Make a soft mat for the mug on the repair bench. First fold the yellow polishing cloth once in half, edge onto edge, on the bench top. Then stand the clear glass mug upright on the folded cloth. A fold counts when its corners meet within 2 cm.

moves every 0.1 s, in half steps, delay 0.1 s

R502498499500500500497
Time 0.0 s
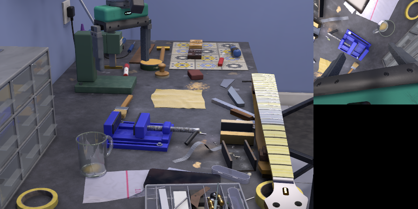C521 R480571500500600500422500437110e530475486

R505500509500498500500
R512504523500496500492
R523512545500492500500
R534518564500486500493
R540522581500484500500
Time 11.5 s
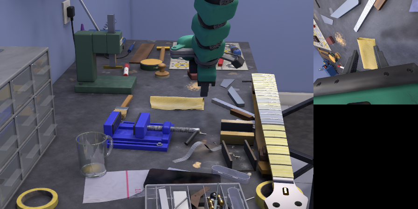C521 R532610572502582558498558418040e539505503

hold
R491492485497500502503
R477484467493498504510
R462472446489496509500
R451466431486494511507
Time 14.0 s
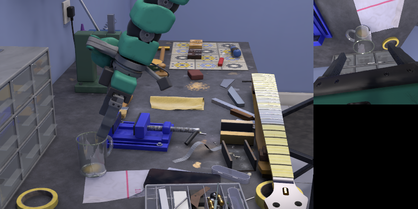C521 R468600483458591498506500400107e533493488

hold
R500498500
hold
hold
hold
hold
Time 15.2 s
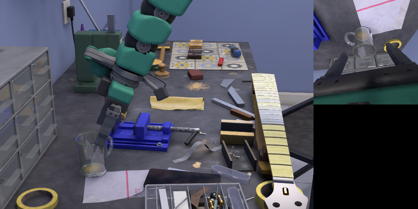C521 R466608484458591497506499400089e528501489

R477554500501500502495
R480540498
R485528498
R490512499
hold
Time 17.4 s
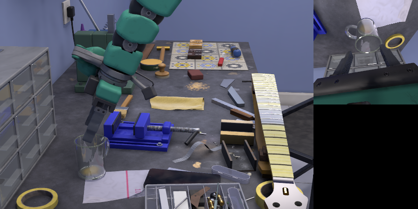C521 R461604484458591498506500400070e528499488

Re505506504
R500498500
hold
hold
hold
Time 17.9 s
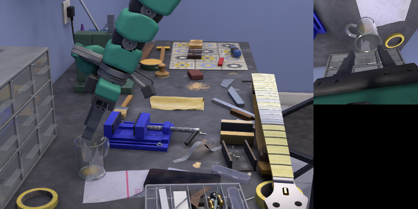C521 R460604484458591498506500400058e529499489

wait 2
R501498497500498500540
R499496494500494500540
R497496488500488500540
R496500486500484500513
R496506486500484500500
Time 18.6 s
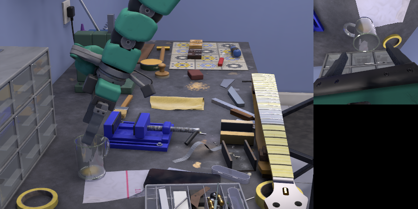C521 R460603482458591495512500401101e529500489

R498518492
R499532498501498502490
R500550500
R500558500500500500485
R500550500
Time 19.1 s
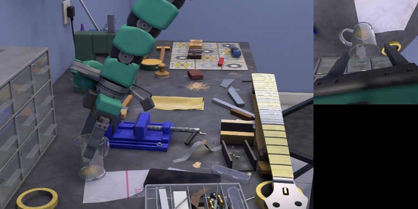C521 R460615481459591492518500402084e527510489

R502534499
R502518499
hold
hold
R500496500501500502470
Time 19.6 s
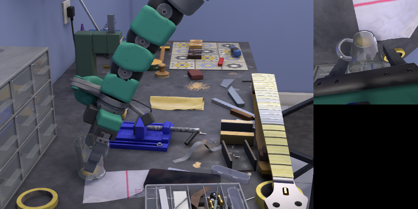C521 R460620481459591492518500402084e526514489

hold
hold
hold
hold
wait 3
R501480497
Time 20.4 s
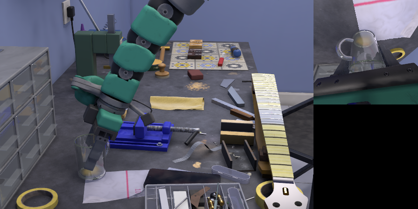C521 R460620481458591493518500402068e526514489

R501458497
R500436500
R499428503497498499500
R500438500
R499456498
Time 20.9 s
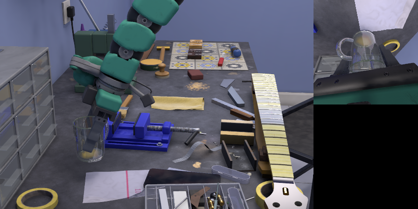C521 R460607481458591491519499402068e529506490

R499476498
hold
hold
hold
R508492514500502500500
R517486532500506500500
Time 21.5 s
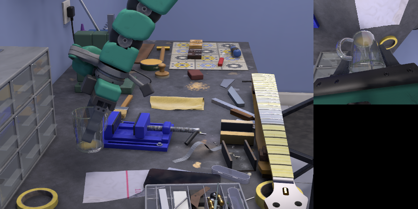C521 R460603482459591492518499402068e531501491

R527480556500508500500
R536478570500508500500
R544476583500510500500
R546476591500512500500
R548478597499514498500e555492567
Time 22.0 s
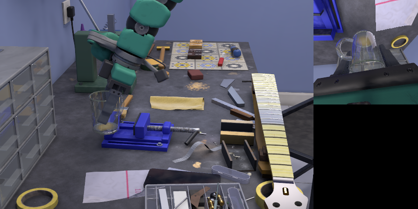C521 R468599499457590495511500401068e538497501

R548484597501514497500e555496567
R547488596502512499500e550498559
R548492597502512499500
R548494597500512500500
R548498597502514499500
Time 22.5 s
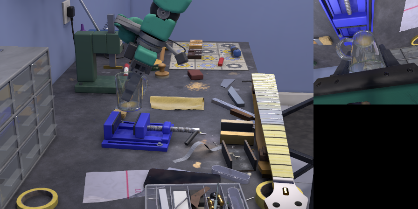C521 R481596524458591500499500400068e552496518

R548498597502514499500
R547502596502512499500
R548504597502514499500
R547506596502514499500e532512541
R547510596502514499500
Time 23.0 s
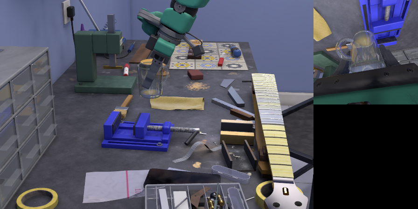C521 R494598550458591505487500401068e565499531

R543508598500512500500e525514536
R543506598503512501500e517510539
R547520593503514498500e510512536
R545528585502514499500e509524534
R539530575502512499500e503530528
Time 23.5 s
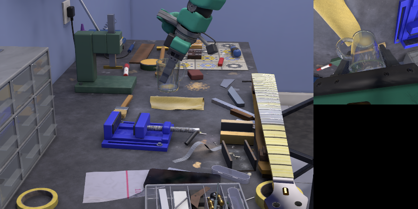C521 R507603578459591511474500403068e572505544

R528544553e495536522
R517552532502502499500e489542516
R509542518e487534513
R505530509e488522512
R503514501e494508509
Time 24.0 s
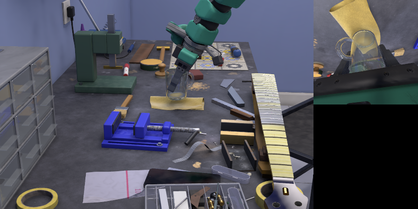C521 R512615586460591512472500404068e570514548

hold
hold
hold
R500496500
R499500498
R498504497
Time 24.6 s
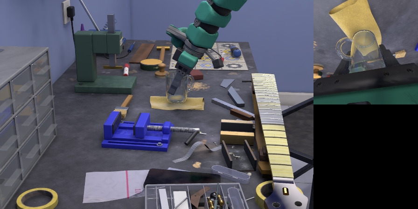C521 R512616587460591512472500404068e570514549

R497506495
R500506496
R501506497
R501506497498500501500
R499506498
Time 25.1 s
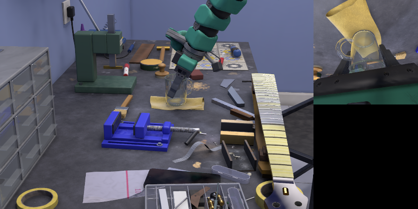C521 R511619586459591512472500404068e569516548

R502506499
R502496499
hold
hold
hold
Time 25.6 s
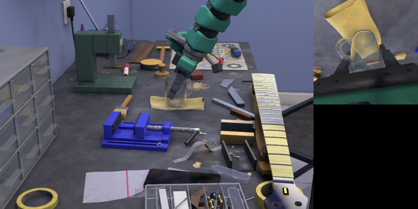C521 R511619586459591512472499404068e569517548

hold
hold
R500498500500500500523
hold
R502496499
hold
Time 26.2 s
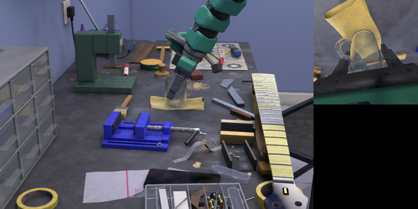C521 R511619586459591511472499404089e568517548

hold
hold
hold
R503486498
R511472495
R519454493
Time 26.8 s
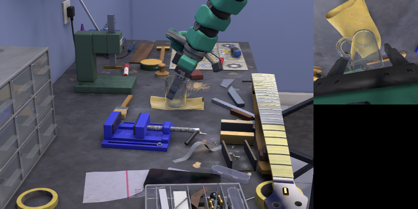C521 R512618586459591512472500404091e569516548

R525438492
R530424488
R531414490
R526416489
R519424493
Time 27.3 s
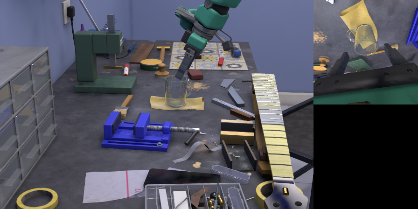C521 R519600584459590513471501404091e579501549

R510440496
R507458496
R504480495
hold
R499496498500500500500
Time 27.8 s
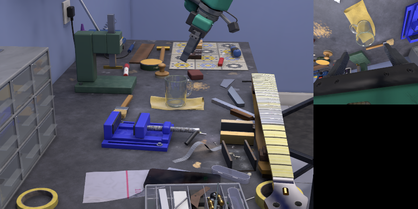C521 R521589583459591512471500404091e584491546

hold
hold
hold
hold
hold
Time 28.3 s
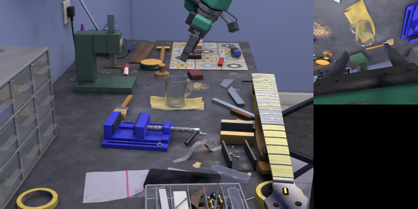C521 R521589583459591512471500404091e584491546

hold
R502498499
hold
